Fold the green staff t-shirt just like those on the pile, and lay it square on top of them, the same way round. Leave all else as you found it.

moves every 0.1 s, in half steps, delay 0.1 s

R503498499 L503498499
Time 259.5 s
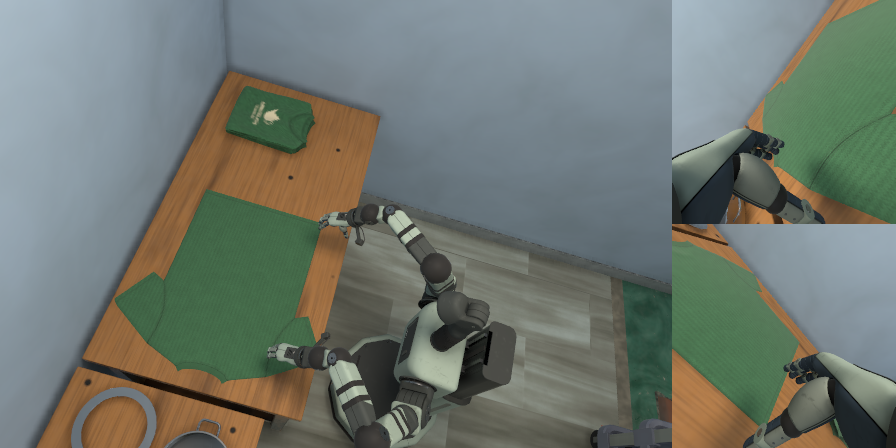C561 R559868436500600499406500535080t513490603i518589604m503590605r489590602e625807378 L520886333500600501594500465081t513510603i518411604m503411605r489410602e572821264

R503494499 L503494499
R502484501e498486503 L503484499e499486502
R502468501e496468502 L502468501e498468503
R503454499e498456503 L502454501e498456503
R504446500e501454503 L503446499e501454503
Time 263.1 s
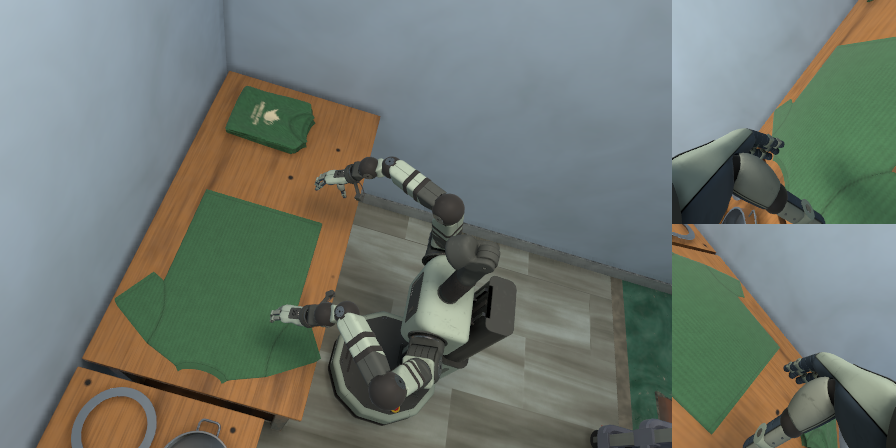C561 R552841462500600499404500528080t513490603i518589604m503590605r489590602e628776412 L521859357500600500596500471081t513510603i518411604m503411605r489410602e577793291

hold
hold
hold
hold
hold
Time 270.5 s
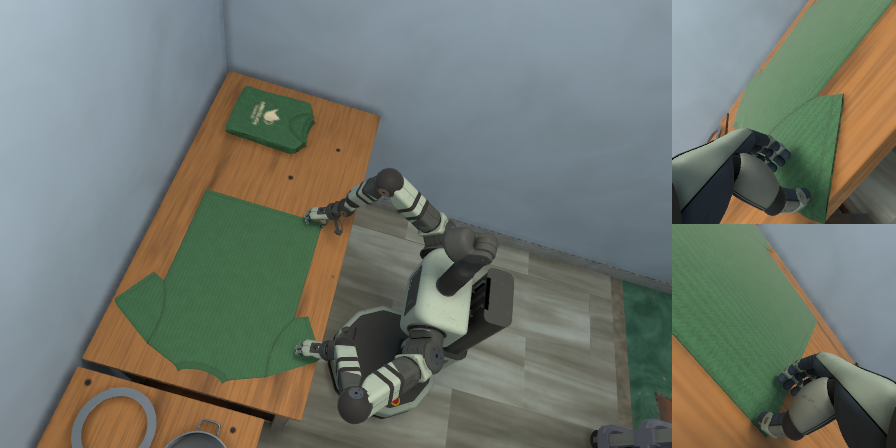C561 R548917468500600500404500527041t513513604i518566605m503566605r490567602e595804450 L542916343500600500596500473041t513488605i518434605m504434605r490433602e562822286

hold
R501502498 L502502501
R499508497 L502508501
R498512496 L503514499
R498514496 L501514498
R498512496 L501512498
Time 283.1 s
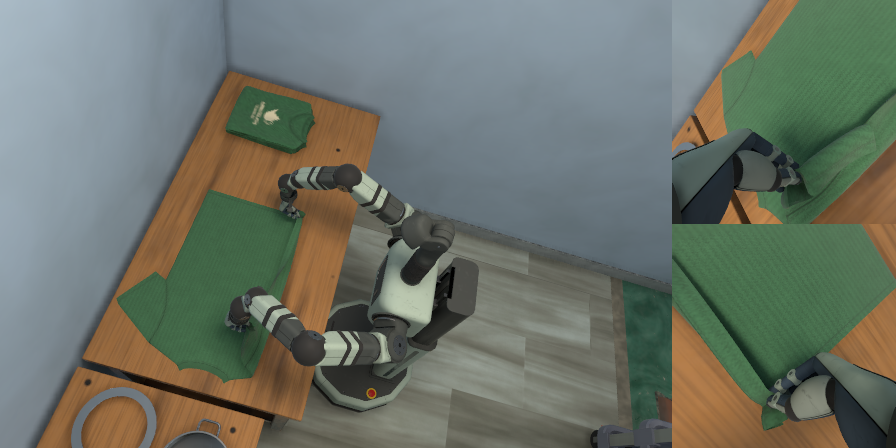C561 R529909473568571481432571519000t514533605i519543606m503540605r490538602e563808454 L485892360548587487583450477000t513467606i519457606m504458606r490462603e531809319

R531498491 B515500500
R529498490 B514500500
R528498491 B513500500
R525498494 B513500501
R524498495 B512500501
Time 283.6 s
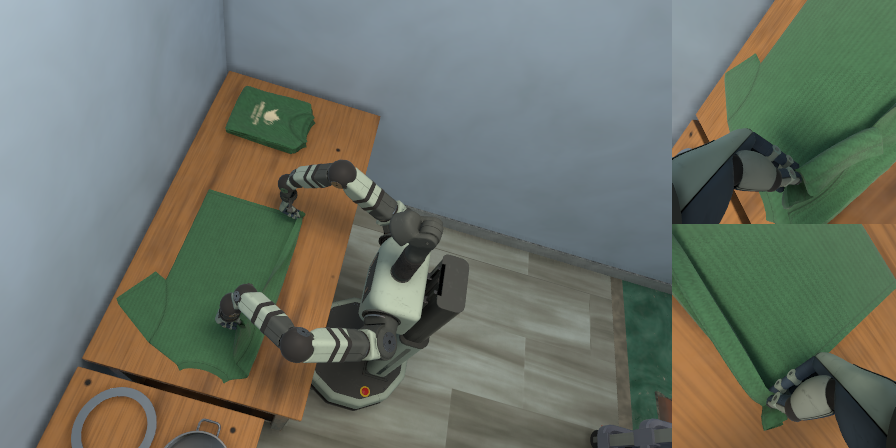C561 R529909472568571481432571519000t514533605i519543606m503540605r490538602e557804455 L478892362548587487583450477000t513467606i519457606m504458606r490462603e524809322

R522498494 B510500500
R520500493 B509500500
R519498495 B508500500
R514498497 B507500500
R511498497 B505500500
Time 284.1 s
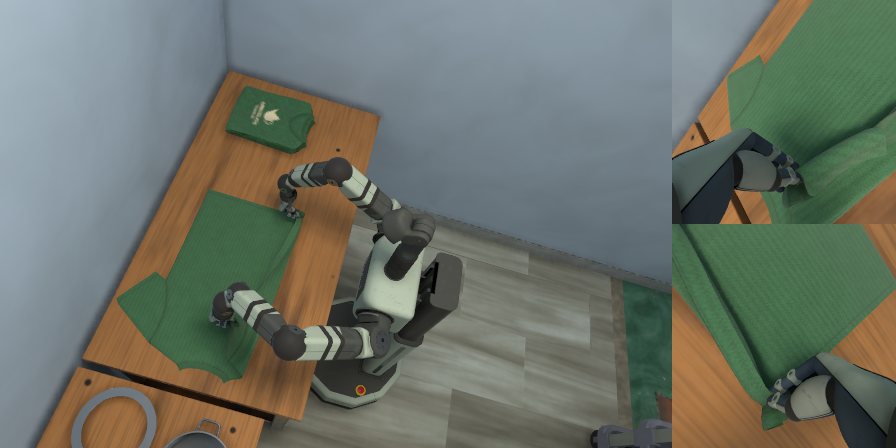C561 R528909472568571481432571519000t514533605i519543606m503540605r490538602e554802455 L473892363548587487583450477000t513467606i519457606m504458606r490462603e519809323

R508498498 B504500500
hold
R505500499
hold
hold
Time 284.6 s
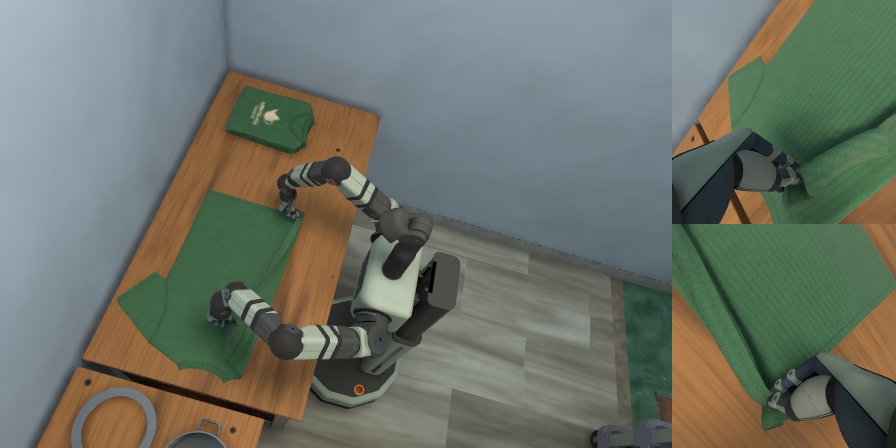C561 R528909472568571481432571519000t514533605i519543606m503540605r490538602e553801455 L472892364548587487583450477000t513467606i519457606m504458606r490462603e517809323

hold
hold
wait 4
R503498499
R505498499 L505498499 B501500500
R508498498 L508498498 B503500500
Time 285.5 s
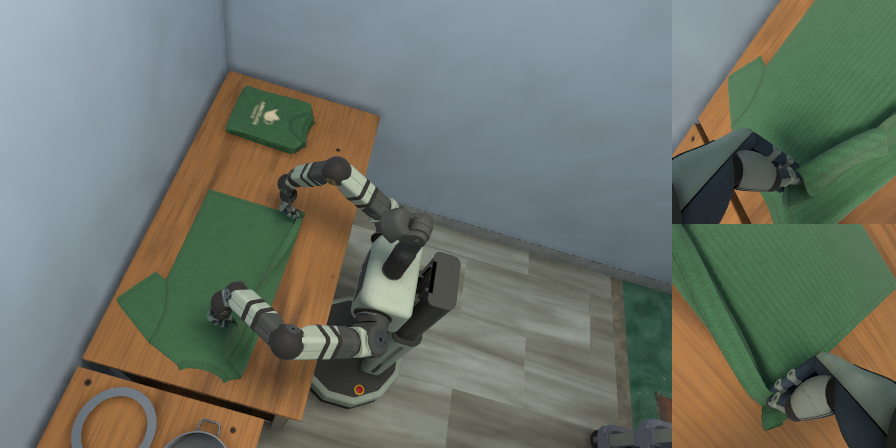C561 R528909472568571481432571519000t514533605i519543606m503540605r490538602e553801455 L472892364548587487583450477000t513467606i519457606m504458606r490462603e517809323

R511500497 L511498497 B505500500
R511500497 L512500495 B506500500
R514500497 L514500497 B507500500
R517498494 L519498495 B508500500
R522498494 L522498494 B510500500
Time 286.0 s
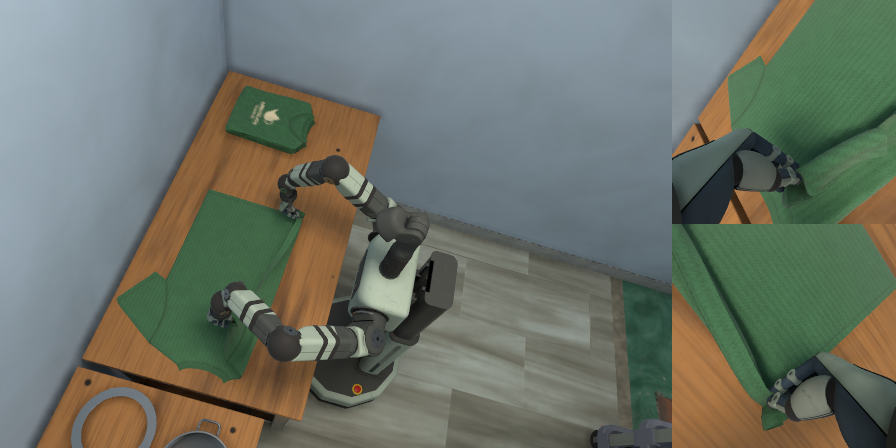C561 R529909472568571481432571519000t514533605i519543606m503540605r490538602e551800455 L472892364548587487583450477000t513467606i519457606m504458606r490462603e515808322

R522498494 L523498493 B511500500
R525498494 L525498494 B512500500
R527500493 L527500493 B513500500
R528498491 L530498492 B514500500
R528498491 L530498492 B515500500
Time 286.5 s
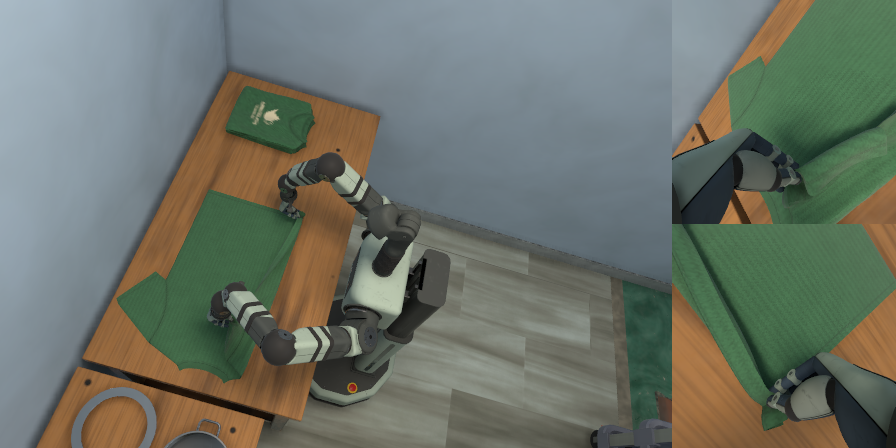C561 R529909472568571481432571519000t514533605i519543606m503540605r490538602e547798456 L472892364548587487584450477000t513467606i519457606m504458606r490462603e512807319

R530498492 L533498492 B516500500
R533500492 L533500492 B516500500
R533500492 L533500492 B516500500
R536498491 L534498490 B517500500
R536498491 L536498491 B517500500
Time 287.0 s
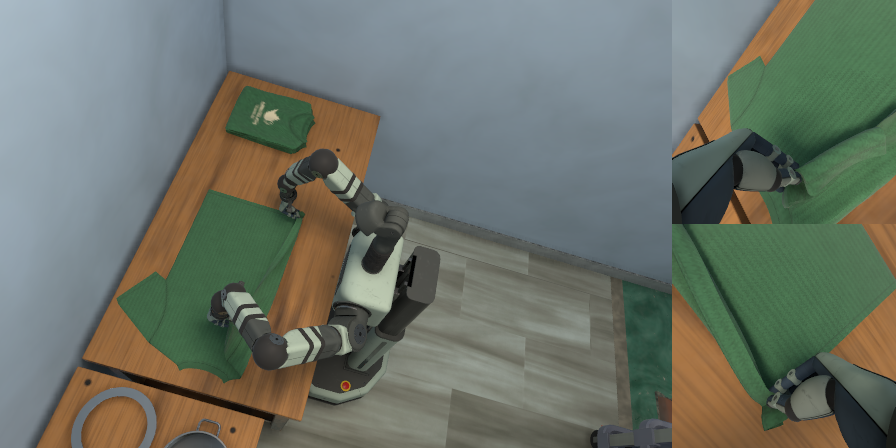C561 R528909472568571481432571519000t514533605i519543606m503540605r490538602e541795457 L472892364548587487584450477000t513467606i519457606m504458606r490462603e506805316

R534500490 L536500491 B517500500
R534500490 L534498490 B517500500
R534498490 L534496490 B517500500
R533498492 L533498492 B517500500
R533498492 L533498492e506506482 B516500500
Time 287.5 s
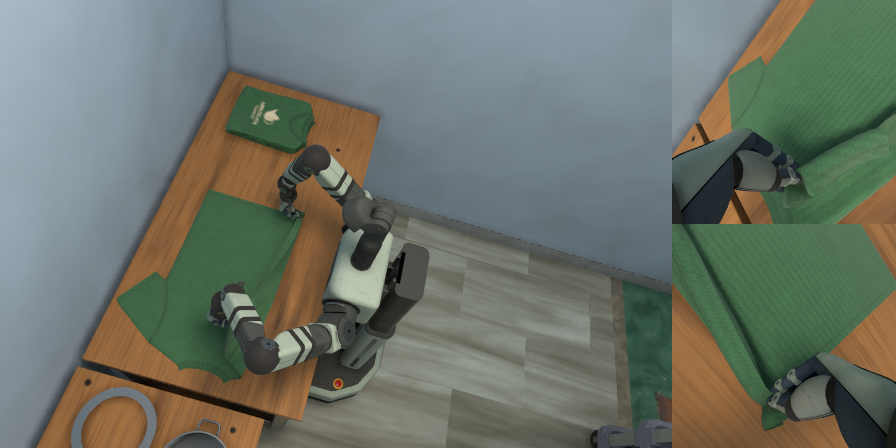C561 R528909472568571482432571519000t514533605i519543606m503540605r490538602e535792458 L472892363548587487584450477000t513467606i519457606m504458606r490462603e501804313

R533500492 L532500493 B516500500
R530500492 L530500492 B515500500
R528498491 L530498492 B514500500
R527498493 L527498493 B513500500
R527498493 L525498494 B512500500
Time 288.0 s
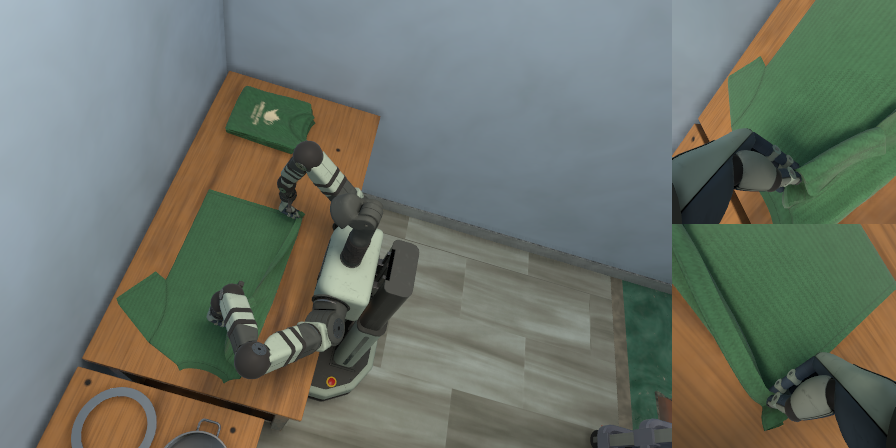C561 R528909472568571482432571519000t514533605i519543606m503540605r490538602e529791460 L472892364548587487584450477000t513467606i519457606m504458606r490462603e495805311

R522500494 L522498494 B511500500
R519500495 L521498496 B510500500
R518500497 L519498495i496527484 B509500500
R515500498 L516500496 B507500500
R514498497 L514500497 B506500500
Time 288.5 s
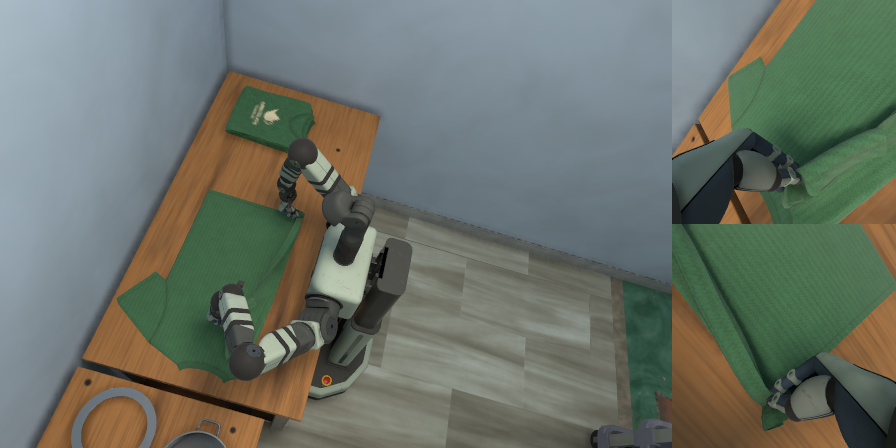C561 R528909473568571482432571519000t514533605i519543606m503540605r490538602e524790462 L471892364548587487584450477000t513467606i518457606m504458606r490462603e492804310

R511498497 L511498497 B505500500
R507500500
R504500500 L504498500
L504498500
R503498499
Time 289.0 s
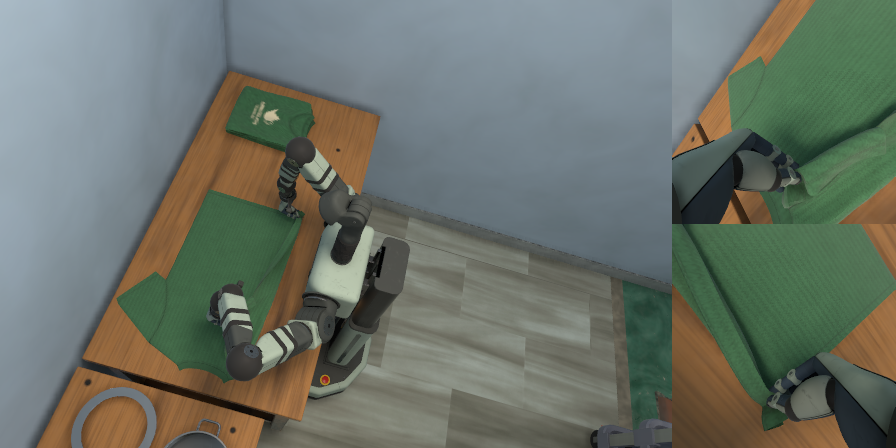C561 R528909473568571481432571519000t514533605i519543606m503540606r490538602e523789462 L471892364548587487584450477000t513467606i518457606m504458606r490462603e491804310

hold
hold
hold
hold
hold
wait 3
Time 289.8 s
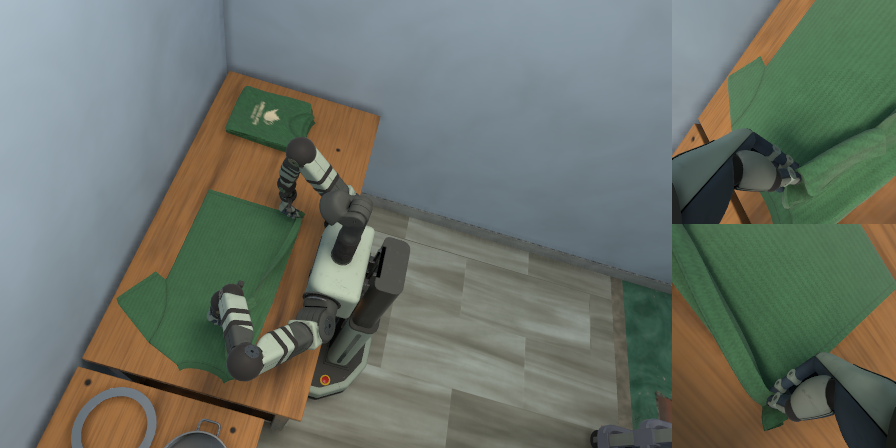C561 R528909472568571482432571519000t514533605i519543606m503540606r490538602e523789462 L471892364548587487584450477000t513467606i518456606m504458606r490462603e491804310

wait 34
R497500501499500497500 L497506501499500495500
R493502503498500492500 L492512502497500489500
R488504505497500489500 L486518503495500485500
R485504505497500486500 L485522505494500483500
R484504507495500485500 L484526507494500478500
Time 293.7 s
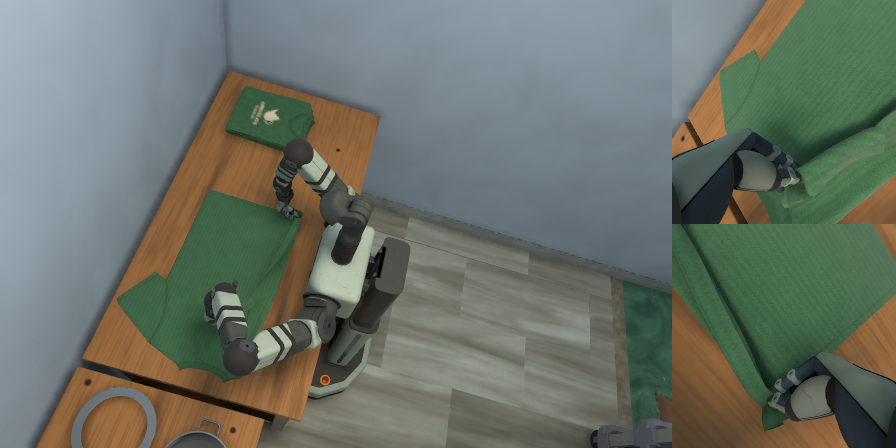C561 R526909473572566481436575518000t513533604i519543606m503540606r490538602e521791462 L469895364555582484579443479000t513467606i518456606m504458606r490462603e488805313

R484504507495500485500 L483526506494500478500
R483506506496500484500 L481528505494500478500
R483506506494500483500 L481530505493500477500
R482506508494502483500 L479530504494500475500m501514491
R482506508496502484500 L481530505494500475500
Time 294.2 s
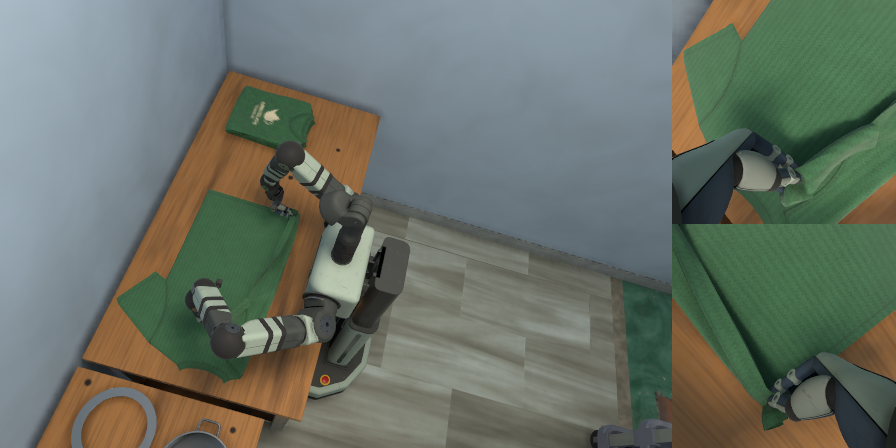C561 R521910475581553478448585514000t513534604i519543606m503540606r490538602e516797464 L464902366571567480565426482000t513466606i518456606m504458606r490462603e479810324

R483504506496500484500 L481528505493500477500
R484504504496500484500 L482528503492500479500m501513492
R485504505495500485500 L485526502493500480500
R487504506497500486500 L486524503495500481500
R488504505497500489500 L489520503496500484500
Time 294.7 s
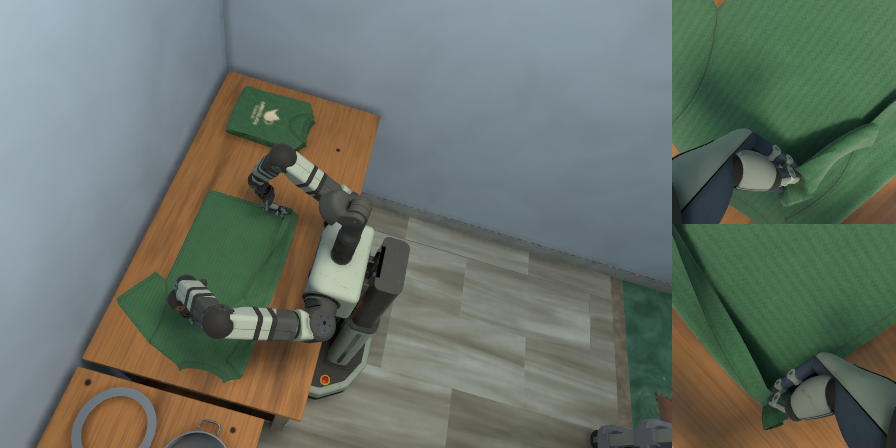C561 R517911476588540475462592511000t513534604i519543606m503541606r490538602e510804466 L459909367584550477548413487000t513466606i518456606m504458606r490462603e472818339

R491504504497500489500 L490516501497500486500
L495508501
R500500500
hold
hold
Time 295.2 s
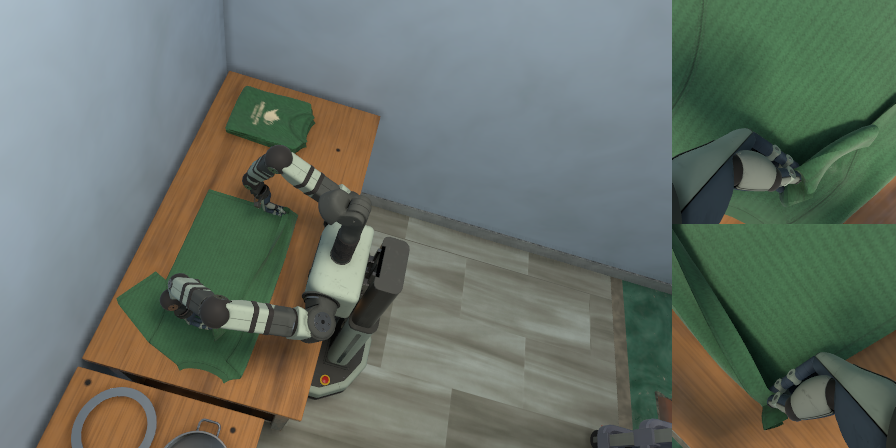C561 R515912477591534475467594509000t513534604i519543606m503541606r490538602e508808467 L457912367587542476541409488000t513466606i518456606m504458606r490462603e469824347

hold
hold
R500500500
R499500502
R500500500
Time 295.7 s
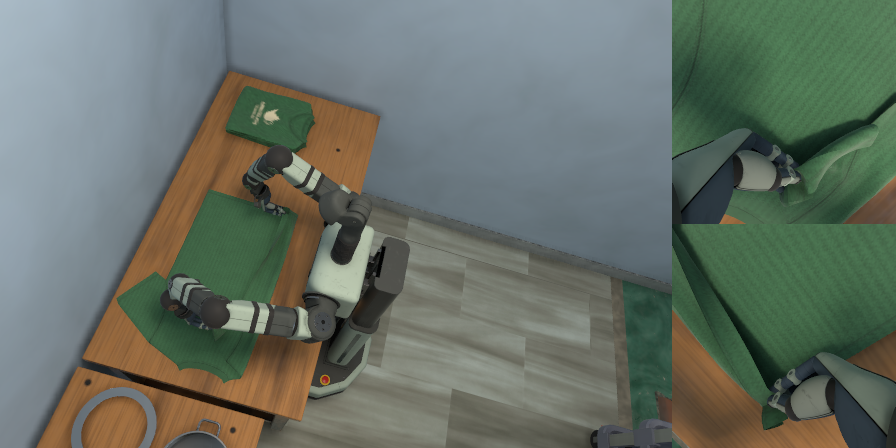C561 R514912477591534475467594509000t513534604i519543606m503541606r490538602e508808467 L457912367587542476541409488000t513466606i518456606m504458606r490462603e469824347

hold
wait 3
R500500500
Rt504533480i497479488m501492494r499504501 L500500500t505463478i497522489m500508494r499496500
R497498501t501511494i499500499m500507499r499513502 L500498500t501487493i499501498m500494498r499484502
R497496501t500487500i499515500m500517500r499522501 L497496501t500513499i499485500m500483500r499478501
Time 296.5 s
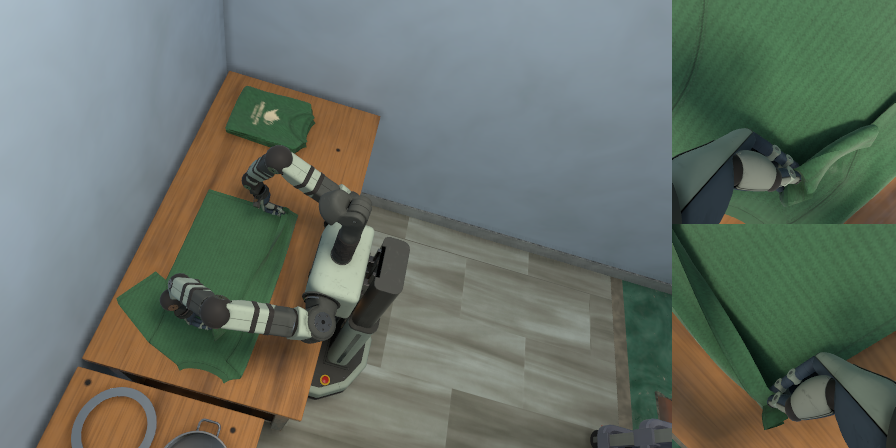C561 R514912477591534475467594509000t513534604i518544606m503542605r489540602e508808467 L457912367587542476541409488000t513465605i518455606m502459605r489460603e469824347

R495496501t500479501i499518500m501518500r500519500 L495494501t500522500i499481500m501478502r499481500
R492494502t500475501i499519498m501517500r501511499 L492496502t500526500i499481498m502482501r501491499
R486494503t499487500i500510499m500510500r501507499 L488496505t500513500i500491499m501491500r501493499
R480494507t500496500i500503500m500504500 L483494506i500498499m501498499r501496499
R474494508t500501500i500499500 L474492508t500499500
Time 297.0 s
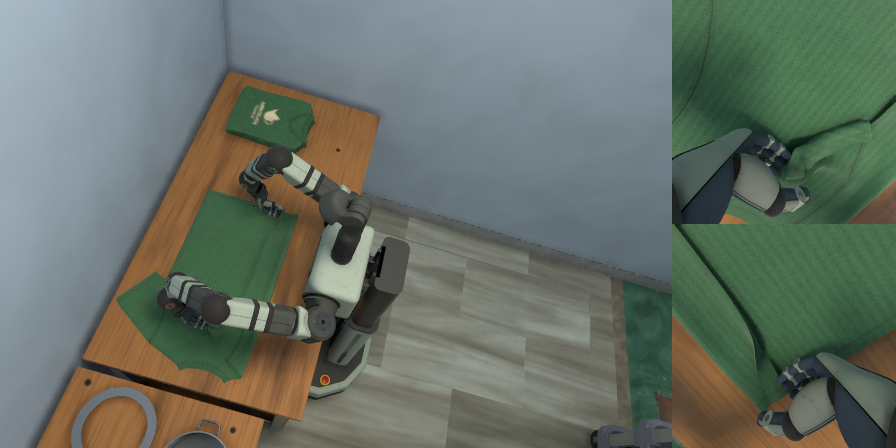C561 R511911478591534475467594509039t513513604i517565605m504564605r489563602e508808467 L454911368587542476541409488040t513487604i517435605m504435605r489437603e469824350

R469492509499500502500i500499500 L467492508
R469488509502500508500 L469488509502500508500
R471484510506500517500 L472484509504500516500
R469480509508500526500 L468480507507500523500
R464476509509500531500 L464478506507500527500
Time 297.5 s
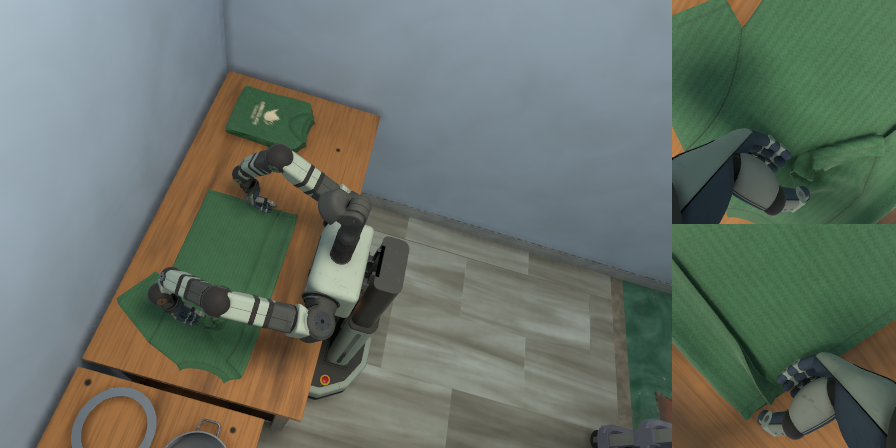C561 R502909481587542476460591511037t513514604i517564605m504564605r489564602e508807468 L446908371584549477547413487038t513486604i517435605m504436605r489435602e469825355

R458474512509500536500 L457476509508500530500
R454474515511500537500 L455476513509500531500
R451474515511500537500 L453476512508500533500
R452474514511500537500 L453474512508500533500
R458474512509500536500 L458476512509500531500
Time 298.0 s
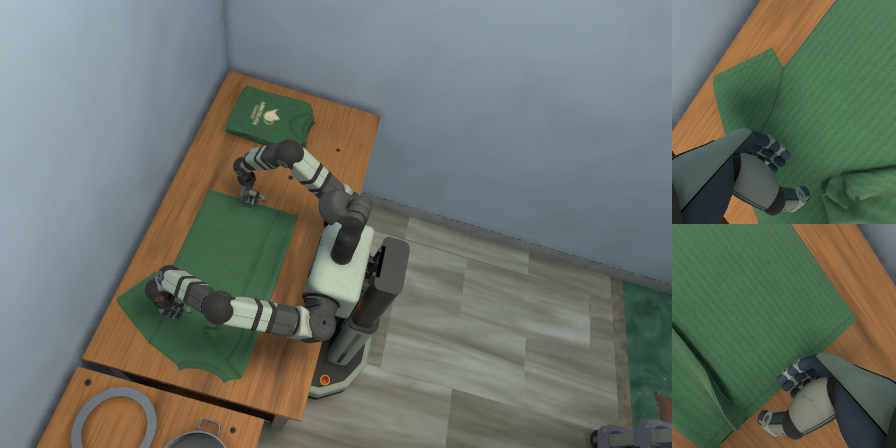C561 R489903484569570481433572519037t513514604i517564605m504564605r489564602e515798466 L433903374567572481569431481038t513486604i517435605m504436605r489435602e471818348

R461476511510500534500 L461476511509500528500
R468480511509500528500 L467480508506500525500e501498482
R474484508507500523500 L473484507507502520500
R485490505503500514500 L484492504505502512500
hold
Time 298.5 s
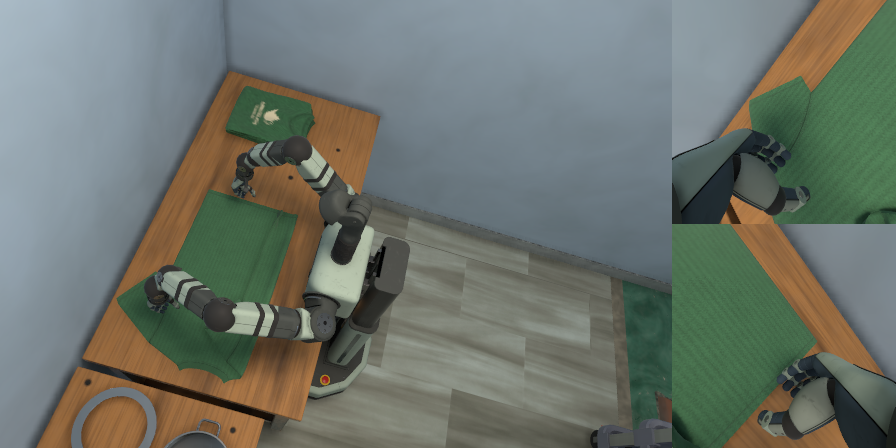C561 R480898487549586486417551524037t513514604i517564605m504564605r489564602e521792465 L423898376549586486583449476038t513486604i517435605m504436605r489435602e472815343

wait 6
R503500499
hold
hold
hold
L523504493501504503500
L544510489503508507500
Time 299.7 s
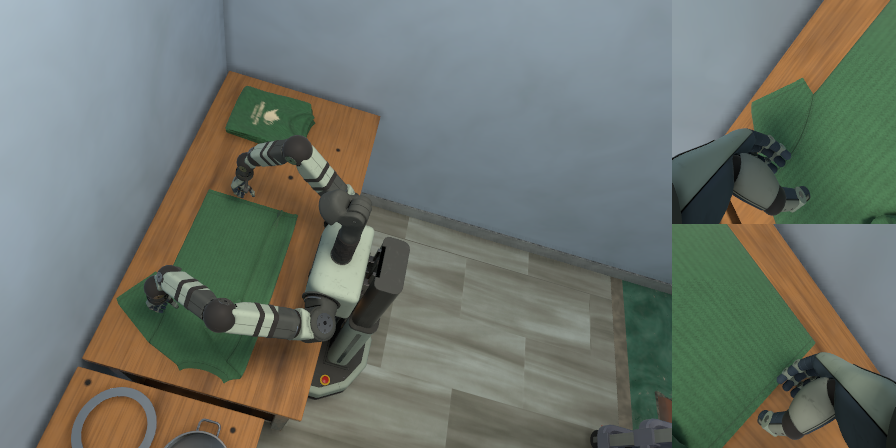C561 R479898487548586486417550523037t513514604i517564605m504564605r489564602e521792466 L422898376548586486583450476038t513486604i517435605m504436605r489435602e473815342

L560510485504512509500
L570512484506514510500
L578514482506516510500
L584516480506516510500
L587518479507518511500
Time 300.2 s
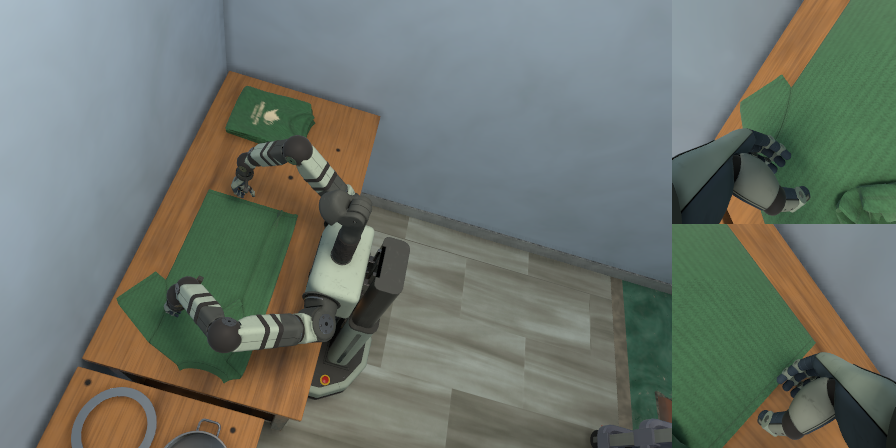C561 R480898487548586486417550523037t513514604i517564605m504564605r489564602e521792466 L437902372540590484584457466038t513486604i517435605m504436605r489435602e477811326

L589518479507518511500
L589516479506518510500e523516437
L587516479506518510500e522518443
L580516483506516510500e521516452
L575514484507514509500
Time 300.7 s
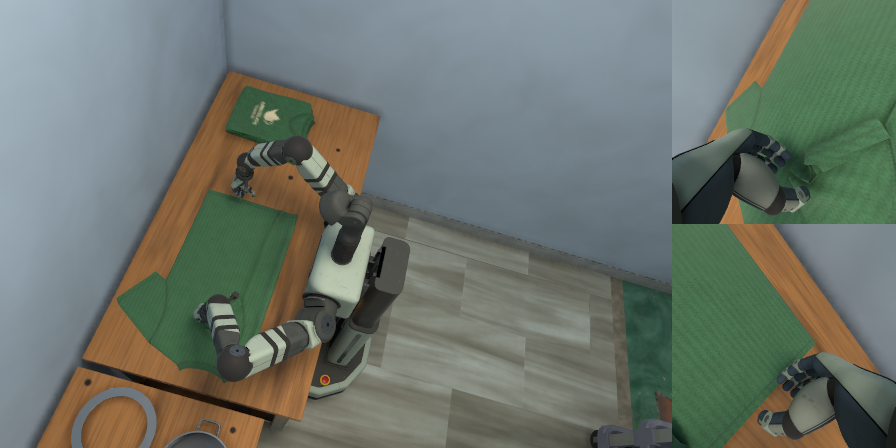C561 R479898487548586486417550523037t513514604i517564605m504564605r489564602e521792466 L459907367527595484581469450038t513486604i517435605m504436605r489435602e485813309

L564512487505512508500
L552512487503512507500
L538524488
L522534490
L510534494
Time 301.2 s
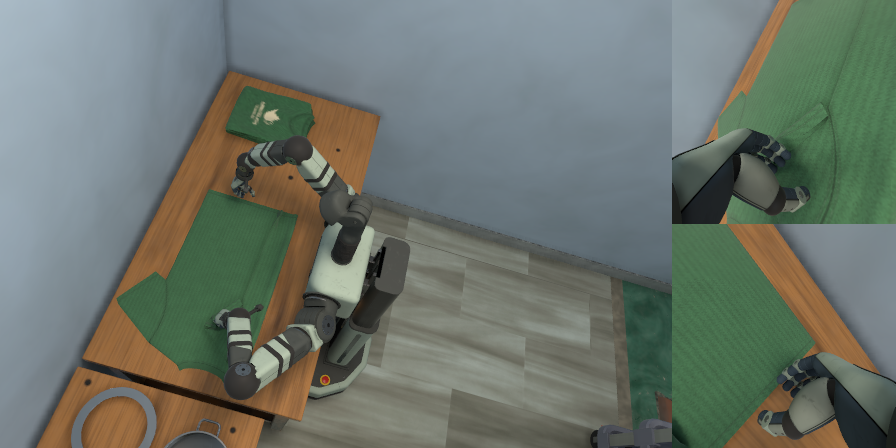C561 R479898487548587486417550523037t513514604i517564605m504564605r489564602e521792466 L474911363519597485577476441038t513486604i517435605m504436605r489435602e489817300

L499524502
R503498499 L492514509
L487508513
L483502518502500504500
L479500520504500505500
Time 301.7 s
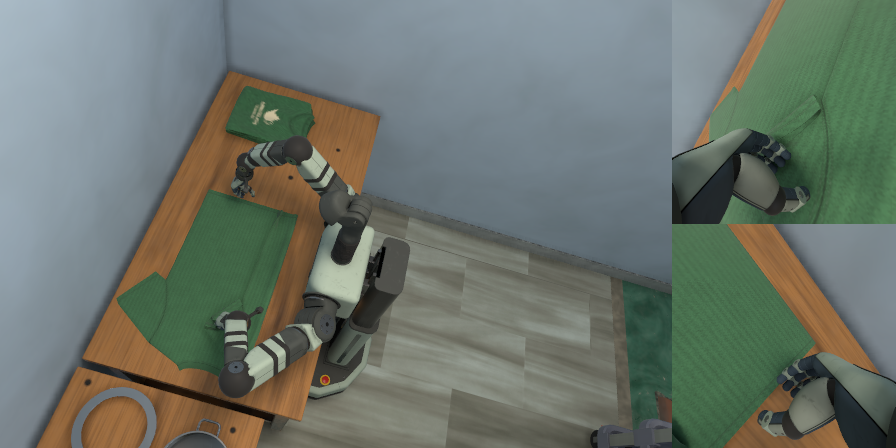C561 R479898487548586486417550523037t513514604i517564605m504564605r489564602e521792465 L473918364519597485577476441038t513486604i517435605m504436605r489435602e485821303

L479500520507500509500
L479502520509500512500
L479502520511500513500
L479502520511500513500
L479502520511500513500
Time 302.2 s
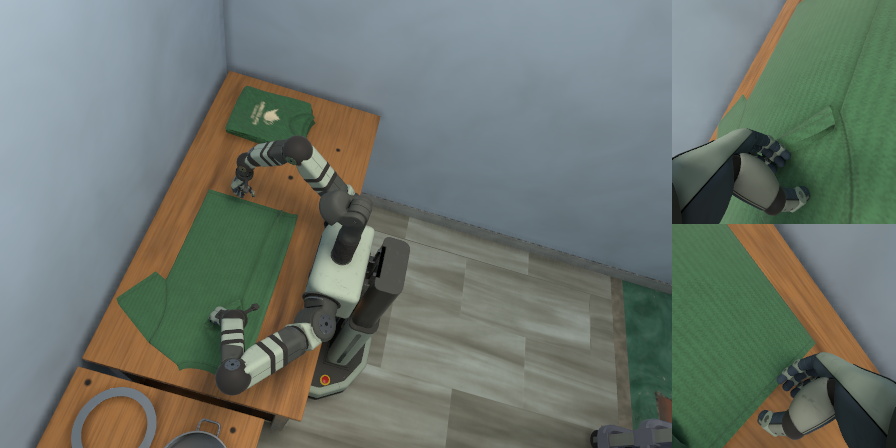C561 R479898487548586486417550523037t513514604i517564605m504564605r489564602e521792465 L467918369511599491579486440038t513486604i517435605m504436605r489435602e483823304

L479502520511500513500
L478502522509500512500
L478502522507500509500
L478500522504500505500
L478498522
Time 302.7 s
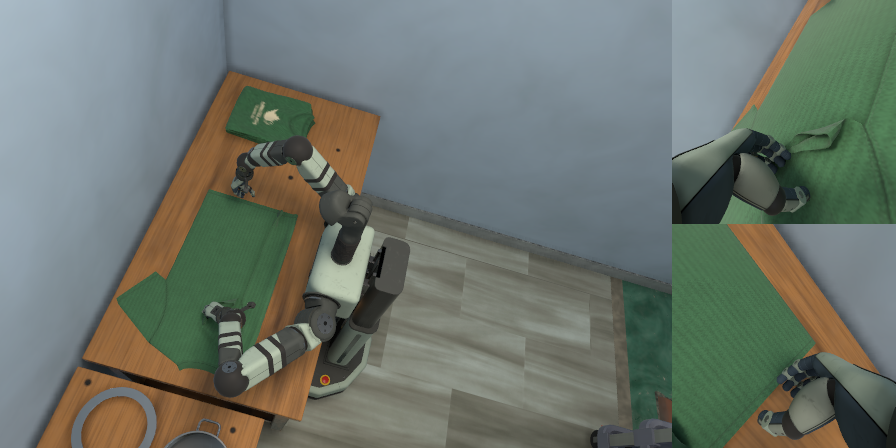C561 R479898487548587486417550523037t513514604i517564605m504564605r489564602e521792465 L460919375501600499579499439038t513486604i517435605m504436605r489435602e482827304

L476498521
L478500522e485502521
L478500522
L476498521
L476498521
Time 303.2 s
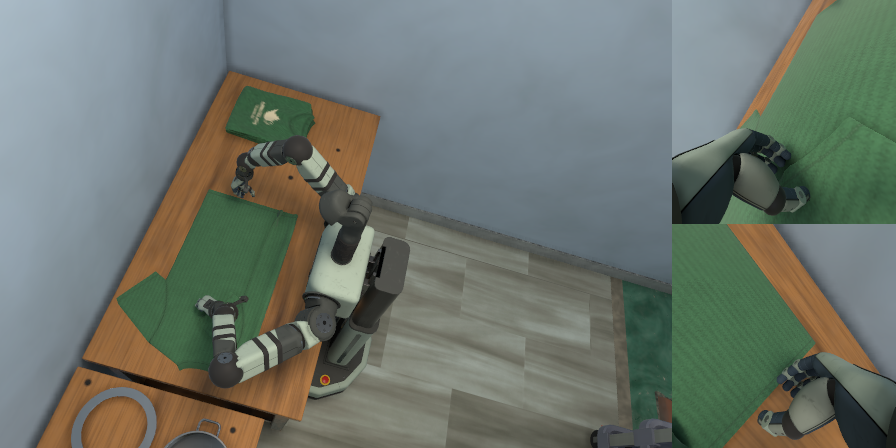C561 R479898487548586486417550523037t513514604i517564605m504564605r489564602e521792465 L453919381500600500579500439038t513486604i517435605m504436605r489435602e478827310

L476498521
L473492526
L469484528499498502500
L467472524499488502500
L465460516499478502500
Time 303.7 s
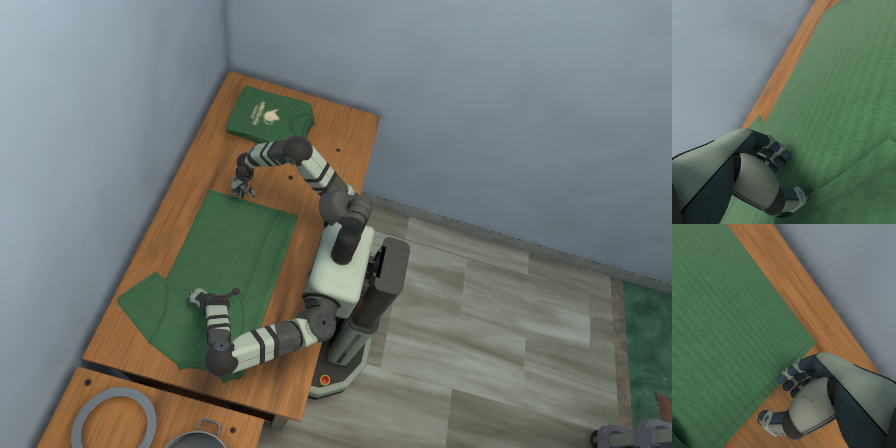C561 R479898487548586486417550523037t513514604i517564605m504564605r489564602e521792465 L446918387500600500580500440038t513486604i517435605m504436605r489435602e475825317

L456450507500472500500
L448444497500472500500
L447450492500474500500
L452460490499476502500
L472478493499486502500
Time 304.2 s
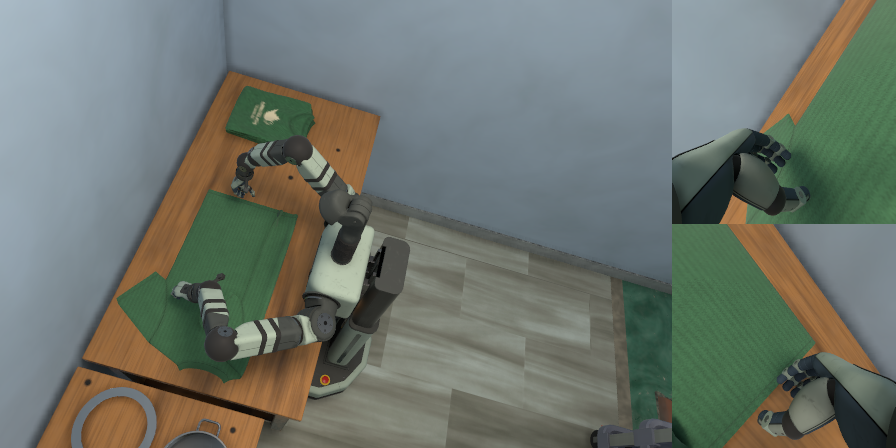C561 R479898487548586486417550523037t513514604i517564605m504564605r489564602e521792465 L434906389500600500591500459038t513486604i517435605m504436605r489435602e475817324

hold
L501498498500498500500
hold
L503498499
R500500500 L500500500
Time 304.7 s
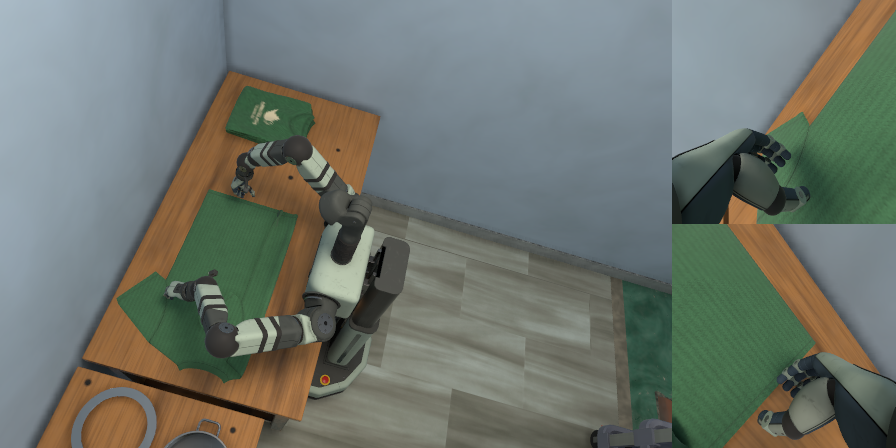C561 R479898487548586486417550523037t513514604i517564605m504564605r489564602e521792465 L430903388500600500594500466038t513486604i517435605m504436605r489435602e475816326

R491502504501500505500 L488500500e495512501
R480506507503500511500 L474504501
R472508509503500514500 L461506503500498500500
R468510511505500515500 L454506503
R462514512506500517500 L447508503500498500500
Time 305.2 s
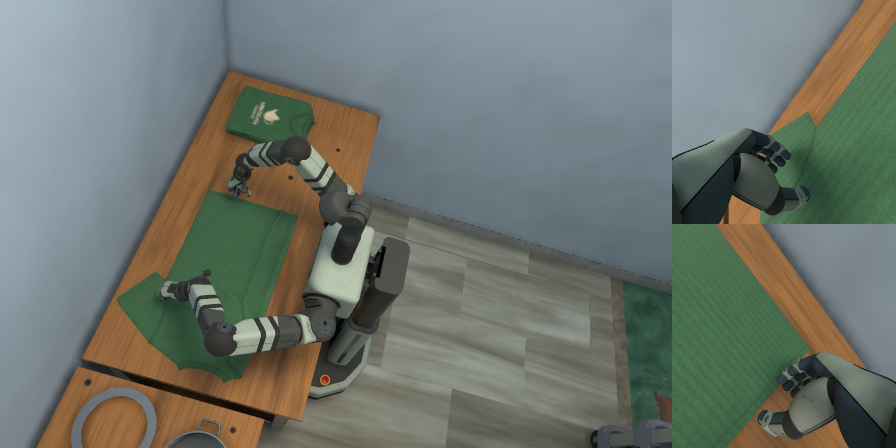C561 R474900488542590488413543524037t513514604i517564605m504564605r489564602e520793466 L423904388500600500594500466038t513486604i517435605m504436605r489435602e474818327

R460516513507500520500 L442508503502496501500
R457520514506500522500 L440512504
R456522516506498522500 L438516503499496502500
R454526515506498522500 L437520504
R454530515507500520500 L437522504499496502500
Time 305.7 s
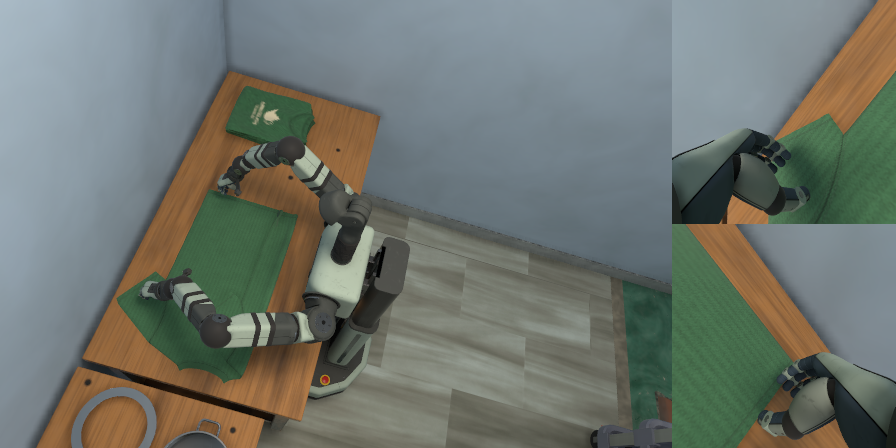C561 R462905492525597493407526526037t513514604i517564605m504564605r489564602e516798469 L407908389500600500595500469038t513486604i517435605m504436605r489435602e470823334

R457532514507500520500 L440524504
R459532515507500520500 L442526503502498501500
R461532514507500520500 L445526502502498501500
R465530512506500517500 L450524503499496502500
R470528508505500515500 L459520503
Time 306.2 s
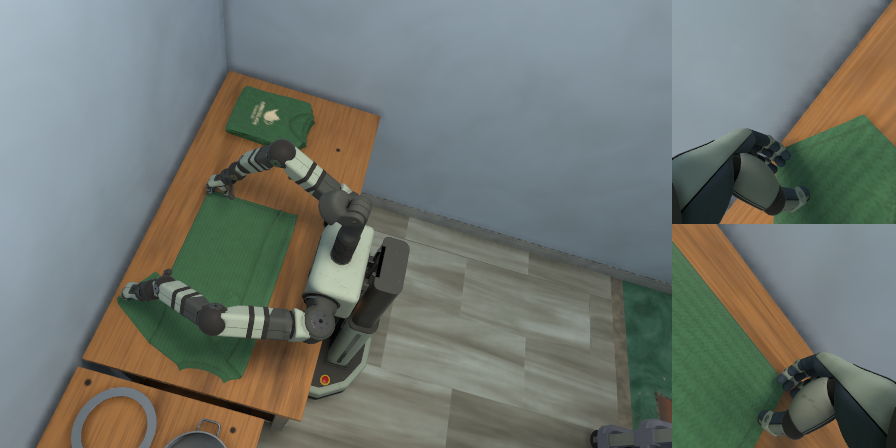C561 R449914496507600498404507527037t513514604i517564605m504564605r489564602e510808473 L391915390500600500596500471038t513486604i517435605m504436605r489435602e467833345

R475522506503500514500 L467516504
R486512503 L481508500
hold
hold
L504498498
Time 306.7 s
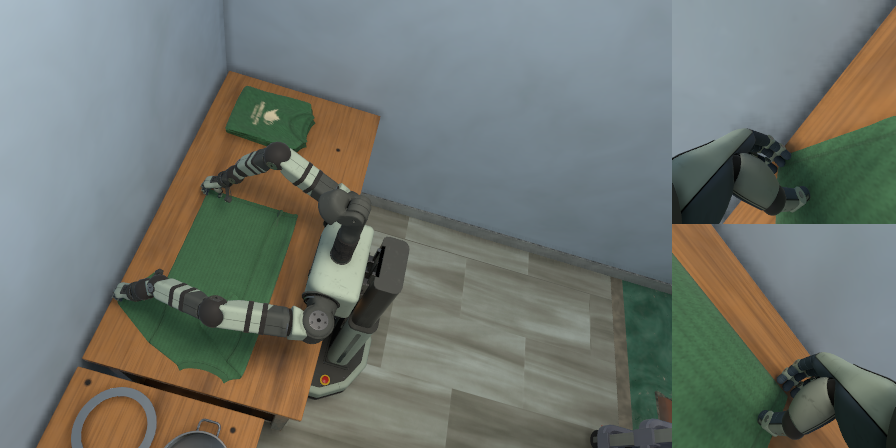C561 R444918498500600500404500527037t513514604i517564605m504564605r489564602e507814475 L385918391500600499596500472038t513486604i517435605m504436605r489435602e466841353

hold
R502500501
R503504499 L504504498
R505510499 L504510498
R504512498 L504512498
R503510499 L503510499
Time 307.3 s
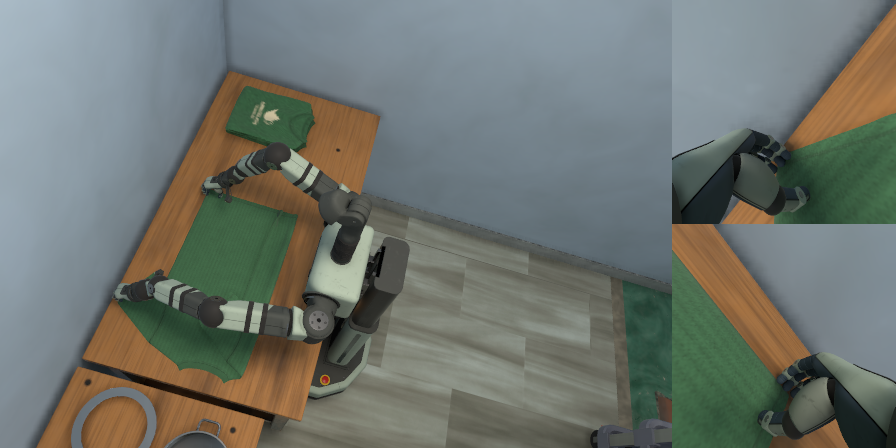C561 R445919498500600500404500527037t513514604i517564605m504564605r489564602e507814475 L385919390500600500596500472038t513486604i517435605m504436605r489435602e466842353

R502508501 L503508499
R503506499 L504506498
R503506499 L505506499
hold
L503506499
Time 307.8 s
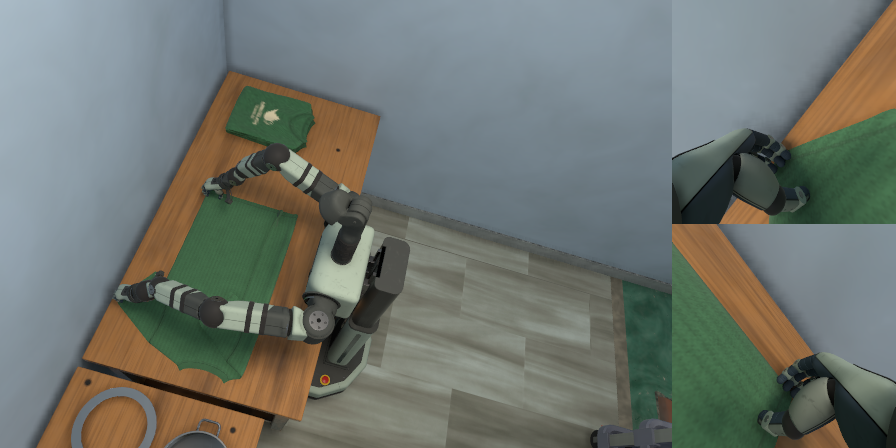C561 R445921498499600500404499527037t513514604i518564605m504564605r489564602e506816475 L385921390499600500596501472038t513485604i517435605m504436605r489435602e466844353

R503508499 L503508499i501501501m499500501
hold
R503506499m499500500
Rt499501500 L505508499501500498500
hold
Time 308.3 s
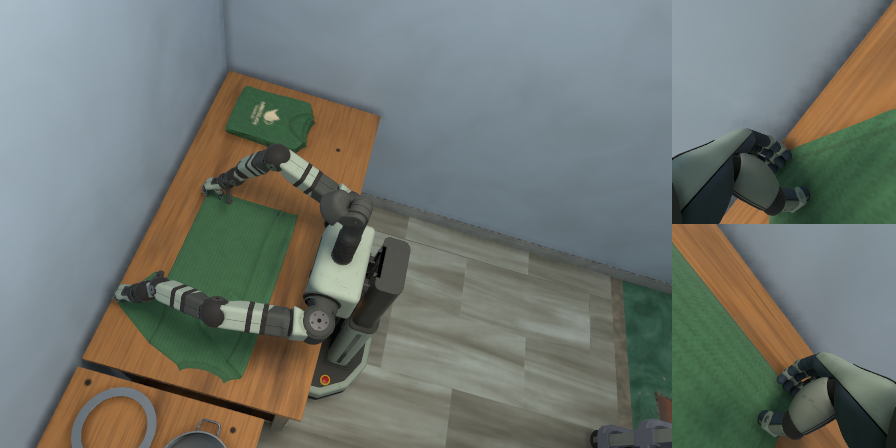C561 R445921498499600500404499527037t513514604i517564605m503564605r489564602e506816475 L384921390499600500596501472037t513486604i518436606m503436605r489435602e466844354

Rt499501500
Rt499501501 Lt500500501
Ri500499500m500499500r500498500 Lt500499501i500503500m500502500r500502500
R505506499t500505500i500495500m500495500r500495500 Lt500495500i500506500m500506500r500505500
R508506498t500506500r500495500 L508508498t500494500i500507500r500505500
R510506499i500495500m501495500r500495500 L511508497i500507500m500506500r500505500
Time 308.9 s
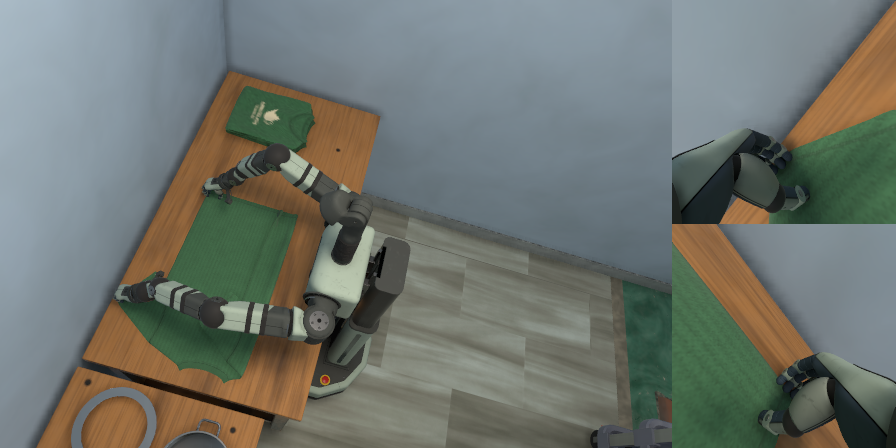C561 R445921497500600500404500527033t512516605i517562605m503561605r489561602e506816475 L385921390499600501596501472033t512484605i518439606m503439606r489438602e466844353

R510506499t500505500i500495500m500495500r500495500 L512508495t500494500i500507500m500506500r500505500
R508506498t500505500i500495500m500495500r500495500 L512508495t500494500i500507500m500506500r500505500
R508506498t500505500i500495500m500495500r500495500 L511508497t500494499i500508499m500506499r500505500
R510506499t500505500i500495500m500495500r500495500 L511508497t500494499i500508499m500506499r500505500
R511506497t500505500i500495500m500495500r500495500 L511508497t500494500i500507500m500505500r500505500
